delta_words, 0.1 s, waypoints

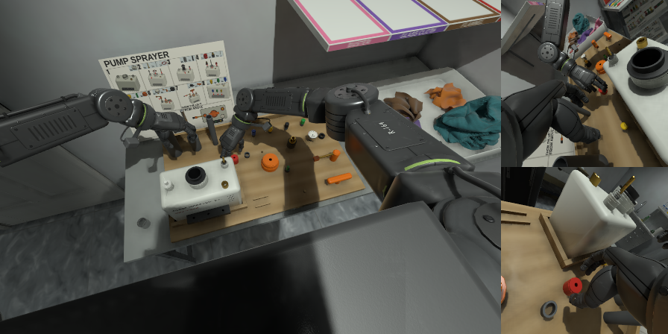R -56 614 385, 0 100 0, -70 0 -71, 44, tips 13 11 105, 20 68 106, 5 68 105, -8 33 55, -18 33 50. L -204 491 352, 0 100 0, -90 0 -43, 49, tips 12 -8 104, 20 -69 105, 5 -70 105, -8 -34 55, -18 -33 50. Base. Head -15 61. Camera 682, 0 88 48, 100 0 0

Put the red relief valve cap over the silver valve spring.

R left 2 down 18 tipaway 0 open 1t500500500i500501500m500500500r500500500l499499501 L down 1 tipaway 1 open 1t500500500i500500500m500500500r500500500l501500499 B500500500 E502495
